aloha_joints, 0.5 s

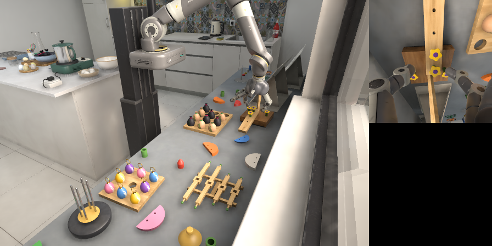R joints -24 56 -23 100 -109 -51 -15, 588 141 917, -6 28 -96, -98 14 11, 62, tips 0 -44 176, 30 125 157, 0 42 178, -30 125 157. Torso joints 922. Base. Camera 840 -1044 1451, -45 76 -48, 87 49 -3
[-0.426, 0.970, -0.399, 1.742, -1.908, -0.888, -0.264, 0.41, 0.000, -0.044, 0.176, 0.030, 0.125, 0.157, 0.000, 0.042, 0.178, -0.030, 0.125, 0.157, 0.922, 0.000, 0.000, 0.000]

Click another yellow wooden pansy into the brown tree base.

[-0.410, 0.928, -0.418, 1.774, -1.923, -0.914, -0.272, 0.41, 0.000, -0.044, 0.176, 0.030, 0.125, 0.157, 0.000, 0.042, 0.178, -0.030, 0.124, 0.158, 0.922, 0.000, 0.000, 0.000]
